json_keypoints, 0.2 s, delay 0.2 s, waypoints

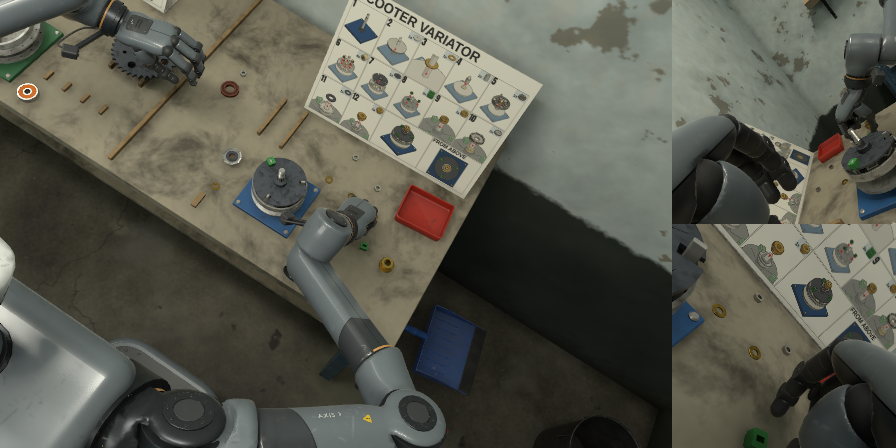R 589 -230 37, 6 -22 -97, 100 -1 6, 15, tips 16 24 124, 25 68 125, 6 44 75, -13 40 66. L 599 190 185, 16 -51 -84, -25 81 -54, 31, tips 17 -23 123, 26 -70 124, 6 -71 125, -15 -71 121. Base. Camera 103 -277 1106, 41 7 -91, 52 -84 17
{"right": {"points": [581.5, -204.1, 154.1, 571.0, -230.4, 36.1, 606.1, -230.6, 38.3], "thumb": [16.5, 24.2, 123.5], "index": [25.4, 68.0, 124.5], "middle": [5.6, 43.8, 74.6], "ring": [-13.1, 40.1, 66.2]}, "left": {"points": [579.5, 251.8, 286.6, 592.5, 210.8, 171.7, 605.2, 169.5, 199.2], "thumb": [16.8, -22.8, 123.5], "index": [25.7, -70.4, 124.4], "middle": [5.6, -70.6, 124.8], "ring": [-14.7, -71.1, 121.1]}, "base": [0.0, 0.0, 0.000]}

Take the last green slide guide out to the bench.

{"right": {"points": [583.9, -183.4, 210.0, 573.0, -209.5, 92.0, 608.7, -209.8, 94.2], "thumb": [16.6, 24.3, 123.5], "index": [25.6, 68.3, 125.5], "middle": [5.6, 44.1, 74.4], "ring": [-13.4, 39.9, 65.6]}, "left": {"points": [578.9, 250.8, 287.6, 591.9, 210.1, 172.6, 604.9, 169.2, 199.8], "thumb": [17.1, -22.5, 123.4], "index": [25.8, -69.8, 124.3], "middle": [5.6, -70.4, 124.8], "ring": [-15.1, -71.0, 121.1]}, "base": [0.2, 0.0, 0.000]}
